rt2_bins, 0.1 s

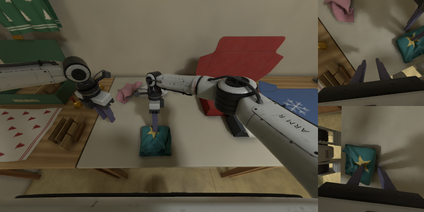R 442 19 31, -38 0 -92, 92 -1 -38, 52. L 434 246 120, -1 0 -100, -35 -94 0, 37. Base. Head 0 50. Camera 147 0 552, 64 0 -77, 0 -100 0

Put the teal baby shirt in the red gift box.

0 127 127 128 128 127 128 151 128 128 128 128 128 128 180 128 128 128 128 128
